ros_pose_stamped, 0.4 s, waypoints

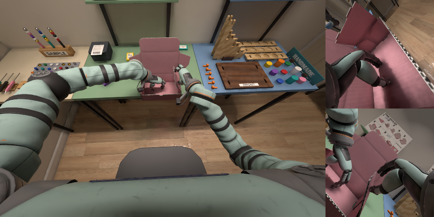R 504 -98 137, 61 16 -78, 75 20 63, 42, tips 11 13 105, 17 68 105, 3 67 105. L 529 8 15, 8 1 -100, -24 97 -1, 44, tips 13 -11 104, 18 -67 105, 3 -68 105. Base. Camera 123 -4 545, 45 -2 -89, -4 -100 0
right_pose: {position: {x: 0.5041, y: -0.0981, z: 0.1371}, orientation: {x: 0.573, y: 0.748, z: 0.265, w: 0.206}}
right_gripper: {position: 0.0419}
right_thumb: {thumb_x: 0.0115, thumb_y: 0.0132, thumb_z: 0.1051}
right_index: {index_x: 0.0173, index_y: 0.0680, index_z: 0.1053}
right_middle: {middle_x: 0.0034, middle_y: 0.0674, middle_z: 0.1053}
left_pose: {position: {x: 0.5285, y: 0.0078, z: 0.0153}, orientation: {x: -0.123, y: 0.992, z: 0.000, w: 0.042}}
left_gripper: {position: 0.0440}
left_thumb: {thumb_x: 0.0127, thumb_y: -0.0110, thumb_z: 0.1045}
left_index: {index_x: 0.0178, index_y: -0.0673, index_z: 0.1054}
left_middle: {middle_x: 0.0033, middle_y: -0.0677, middle_z: 0.1052}
base: {forward: 0.0000, left: 0.0000, turn_left: 0.000}

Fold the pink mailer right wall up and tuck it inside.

right_pose: {position: {x: 0.5142, y: -0.0697, z: 0.1079}, orientation: {x: 0.529, y: 0.808, z: 0.216, w: 0.143}}
right_gripper: {position: 0.0438}
right_thumb: {thumb_x: 0.0142, thumb_y: 0.0116, thumb_z: 0.1041}
right_index: {index_x: 0.0173, index_y: 0.0688, index_z: 0.1053}
right_middle: {middle_x: 0.0041, middle_y: 0.0673, middle_z: 0.1050}
left_pose: {position: {x: 0.5284, y: 0.0101, z: 0.0018}, orientation: {x: -0.123, y: 0.992, z: 0.001, w: 0.040}}
left_gripper: {position: 0.0455}
left_thumb: {thumb_x: 0.0131, thumb_y: -0.0098, thumb_z: 0.1053}
left_index: {index_x: 0.0180, index_y: -0.0681, index_z: 0.1053}
left_middle: {middle_x: 0.0036, middle_y: -0.0684, middle_z: 0.1059}
base: {forward: 0.0000, left: 0.0002, turn_left: 0.001}
